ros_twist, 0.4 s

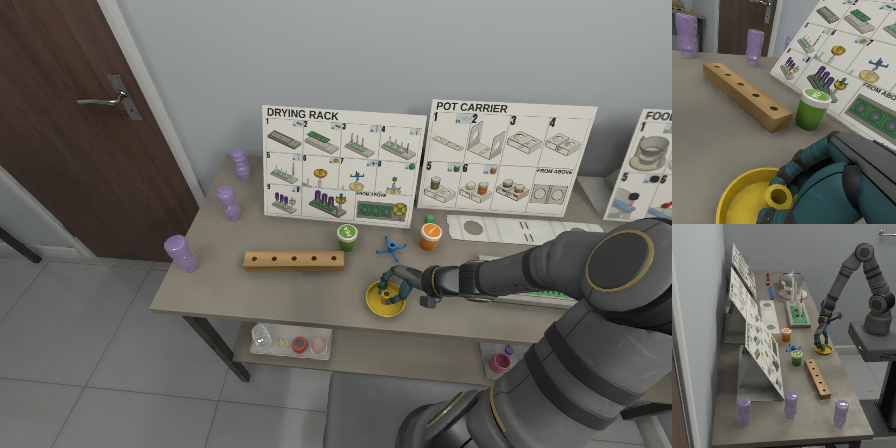R 356 79 31, -25 44 -86, 87 50 0, 15, tips 13 26 104, 17 52 105, 3 54 105. Base. Head 5 50. Camera 16 165 679, 64 6 -77, 9 -100 0

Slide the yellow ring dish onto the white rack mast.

twist: {linear: {x: -0.001, y: -0.002, z: 0.019}, angular: {x: 0.00, y: 0.00, z: 0.00}}
gripper: {position: 0.000}
thumb: {thumb_x: 0.000, thumb_y: 0.000, thumb_z: 0.000}
index: {index_x: 0.000, index_y: 0.000, index_z: 0.000}
middle: {middle_x: 0.000, middle_y: 0.000, middle_z: 0.000}
cmd_vel: {linear: {x: 0.000, y: 0.000}, angular: {z: 0.000}}
head: {pan: 0.00, tilt: 0.00}
